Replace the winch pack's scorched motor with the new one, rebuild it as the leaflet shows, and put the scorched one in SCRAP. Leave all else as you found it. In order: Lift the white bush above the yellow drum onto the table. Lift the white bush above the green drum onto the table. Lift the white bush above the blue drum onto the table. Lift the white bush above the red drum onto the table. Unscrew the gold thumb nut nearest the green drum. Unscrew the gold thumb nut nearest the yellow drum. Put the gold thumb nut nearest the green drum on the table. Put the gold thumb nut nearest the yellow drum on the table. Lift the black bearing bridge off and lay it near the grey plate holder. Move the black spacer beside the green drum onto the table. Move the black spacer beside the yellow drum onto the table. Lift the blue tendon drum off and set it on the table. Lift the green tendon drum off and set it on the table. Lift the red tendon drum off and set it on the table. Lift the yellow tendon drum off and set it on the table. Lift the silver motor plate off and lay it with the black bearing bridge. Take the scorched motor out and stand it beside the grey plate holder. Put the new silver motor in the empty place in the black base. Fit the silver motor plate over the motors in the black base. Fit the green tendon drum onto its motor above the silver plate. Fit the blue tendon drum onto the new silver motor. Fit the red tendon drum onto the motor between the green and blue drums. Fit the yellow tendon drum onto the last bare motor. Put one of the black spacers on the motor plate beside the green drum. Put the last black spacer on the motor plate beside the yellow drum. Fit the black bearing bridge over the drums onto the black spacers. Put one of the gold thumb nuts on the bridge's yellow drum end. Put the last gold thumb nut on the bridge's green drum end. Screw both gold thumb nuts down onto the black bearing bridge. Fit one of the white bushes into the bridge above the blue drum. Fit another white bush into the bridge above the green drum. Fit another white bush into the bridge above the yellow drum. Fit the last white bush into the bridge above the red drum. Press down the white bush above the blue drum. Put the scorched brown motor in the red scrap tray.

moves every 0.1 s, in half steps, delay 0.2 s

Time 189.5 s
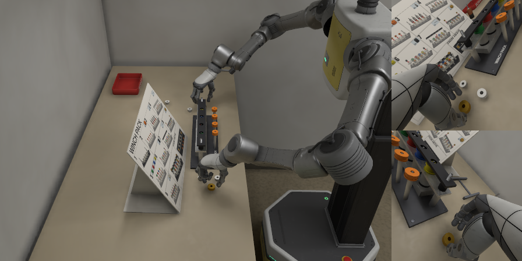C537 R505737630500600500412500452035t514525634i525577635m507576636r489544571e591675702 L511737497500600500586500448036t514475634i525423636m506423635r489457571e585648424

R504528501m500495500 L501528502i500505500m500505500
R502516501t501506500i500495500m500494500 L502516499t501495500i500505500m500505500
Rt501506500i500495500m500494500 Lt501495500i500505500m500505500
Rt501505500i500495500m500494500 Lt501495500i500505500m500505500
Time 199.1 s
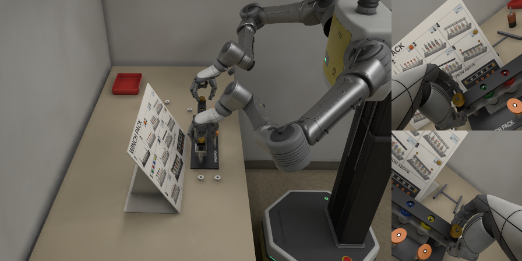C537 R505717607500600500400500502037t515526634i527580636m508578636r489543571e565658690 L503717535499600500600501499036t515474634i526423636m507421636r489457571e557659450

R487496410 L488498412e538474443
R501494429 L500498425
R500496471 Lt501494500
L500500500t500498500
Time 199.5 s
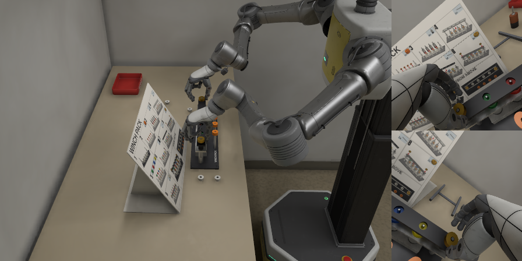C537 R499717603501600500400501502040t513519635i526576636m507576635r489543571e559657685 L498717531500600500600500498039t514480634i526425636m507424635r489457571e558656447

hold
R503498503
hold
R503496495 L503498497
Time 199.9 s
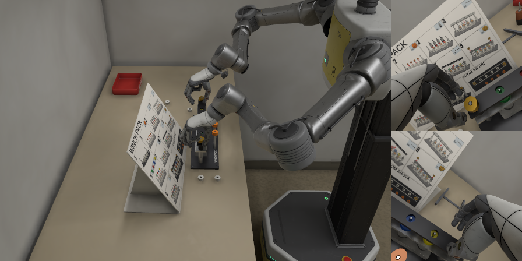C537 R499717599500600500400500502034t514526634i526576636m507576635r489543571e558658682 L497717527500600500600500498033t515474634i526425636m507424635r489457571e560655445

hold
hold
R502498501 L502498501
hold
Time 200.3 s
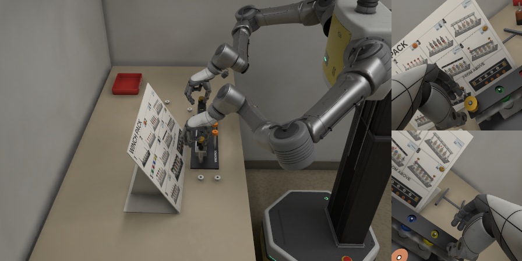C537 R499717599500600500400500502034t514526634i526576636m507576635r489543571e557658682 L497717526500600500600500498033t515474634i526425636m507424635r489457571e560655445

hold
R527498501 L527498499
R550498507 L550498507
R540498547 L539498549
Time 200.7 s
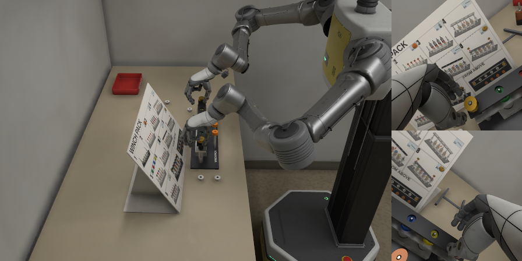C537 R499717599500600500400500502034t514526634i526576636m507576635r489543571e557658682 L497717527500600500600500498033t515474634i526425636m507424635r489457571e560655445

R513500584 L511498584e452524566
R478504571 L482500574i500505499e452508559
R460502526m499496499 L462498527e477496527
R468496459 L469496457e512486478
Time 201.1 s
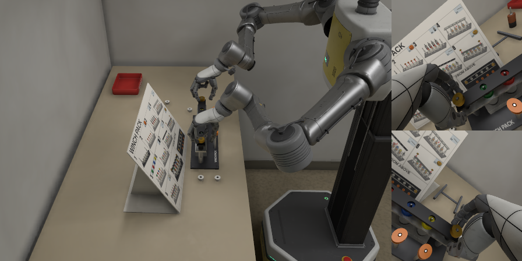C537 R505716607499600500400499502038t514526634i527581636m508579636r489543571e564657690 L503717534499600500600501499036t515474634i526422636m507420636r489457571e557658450

R492496413 L491498411e541478440
R525496428 L524500424t500499500e541486447
R545496475t501506499 L543498475
R536500546t500501500e530490539 L535498548
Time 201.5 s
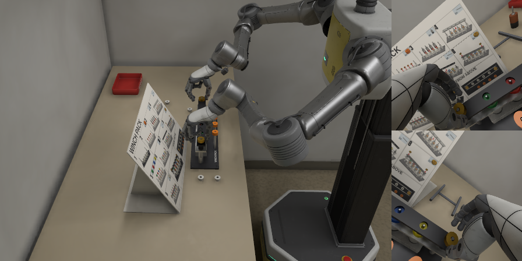C537 R500717603501600500400501502039t514521635i526576636m507575635r489543571e560658685 L498717531500600499600500498038t514478635i526425635m507424635r489457571e558656447

R511500590e545472562 L512496592
R480502576m499495499 L483498578
R461502525m500497500 L462498527
R468496453 L468496453
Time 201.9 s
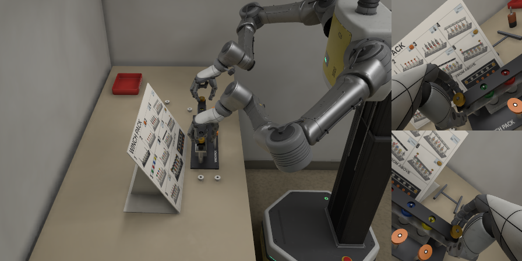C537 R505717607500600500400500502037t514526634i527580636m507578636r489543571e564657690 L503717534499600500600501499037t514475634i526422636m507421636r489457571e557658450

R491496411e450518433 L491498411e539474441
R525494428 L525500426e539480447
R543496477t501506499 L543500477t501495499
R537500548 L537498548
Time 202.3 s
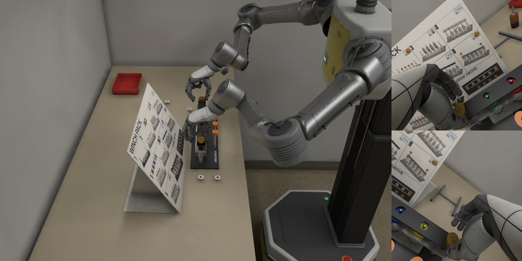C537 R500717603501600500400501502039t514521635i526576636m507576636r489543571e559658684 L498717530500600500600500498038t514479635i526425635m507424635r489457571e559656447

R513500590t500501500 L511496590
R480504574 L482498576
R461502525t500499500m499496499e494486500 L461498525t500501500
R469496455m500499500e460502455 L469498455e510478476
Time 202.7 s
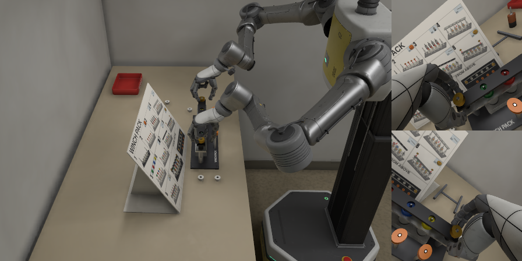C537 R505716607500600500400500502037t515526634i527580636m507579636r489543571e564657690 L503717534499600500600501499036t515474634i526422636m507420636r489457571e557659450

R491496411e450518433 L491498411e537470442
R525494428m500501500 L525498426
R544496479t501506500 L543500477t501495500
R536500546t500502500 L537498548t500498500
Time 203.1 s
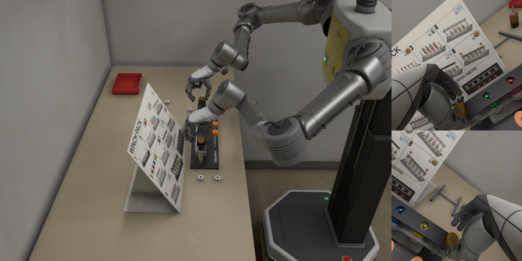C537 R500717603501600500400501502039t514521635i526576636m507575636r489543571e559658684 L498717530500600500600500498038t514479634i526425635m507424635r489457571e559656447

R513500590 L511496590e454526563
R480502574m499494499 L482498576e455514561
R461502525 L461498525e477496527
R469496455 L469498455e512482476
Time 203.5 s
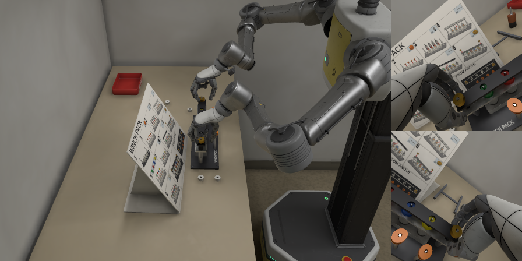C537 R505717607500600500400500502037t515526634i527580636m507579636r489543571e564657690 L503717534499600500600501499037t515474634i526422636m507421636r489457571e557659450

R491496411e448516434 L491498411e540476443
R525496428m500501500 L524498424t500499500e542488449
R543496477t501506499 L543500477t501496500e521498477
R536498546t500501500 L537498548
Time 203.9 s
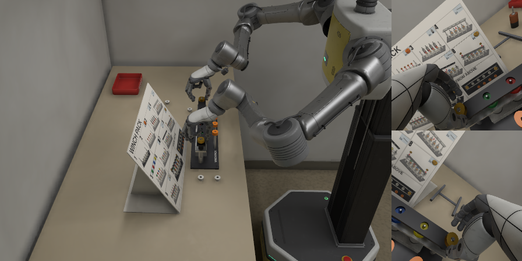C537 R500717603501600500400501502038t514521635i526576636m507575636r489543571e559658684 L498717530500600500600500498038t514478634i526425635m507424635r489457571e559656447

R513500590 L512496592
R480504576m499495499 L482498576
R460502526m499496499 L461498525
R469496455e460502455 L469498455
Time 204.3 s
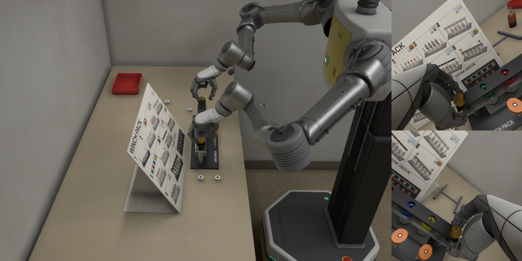C537 R505717607500600500400500502038t514526634i527580636m507579636r489543571e564657690 L503717535499600500600501499037t514474634i526422636m507420636r489457571e557659450

R493496410e448514434 L493498410
R525494428 L524498424
R543496477t501506499 L543500477t501495499
R536500546 L537498548t500499500e480512526
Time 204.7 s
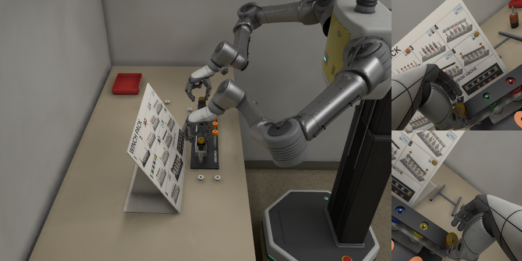C537 R500717603501600500400501502039t514521635i526576636m506575635r489543571e559657684 L498717530500600500600500498038t514478635i526425635m507424635r489457571e559657447

R513500590t500501500 L512496592
R480502576 L480498576
R460502526t500499500 L461498525
R469496455e460504455 L470498454
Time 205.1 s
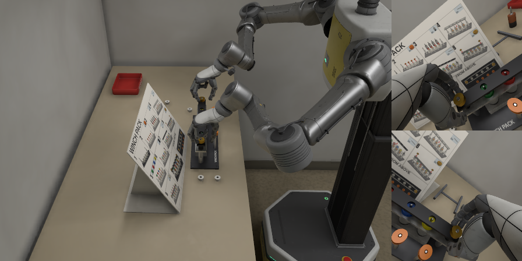C537 R505717607500600500400500502037t515526634i527580636m507579636r489543571e564657690 L503717534499600500600501499037t514474634i526422636m507421636r489457571e557659450

R492496413e450516435 L492498413
R514494440e473510462 L512498438
R523496491t501506499 L521500492
R516500529t500502500 L518498528
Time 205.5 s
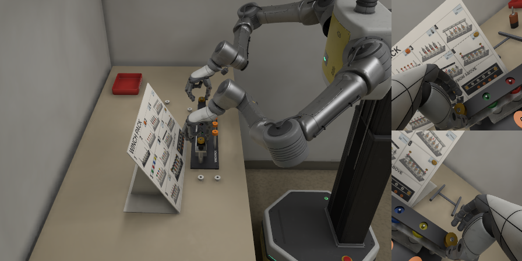C537 R500717603501600500400501502039t514521635i526576636m506575635r489543571e559657685 L498717531500600500600500498038t514478635i526425635m507424635r489457571e559657447

R508502535 L508496535
R504500522 L502498522
hold
hold
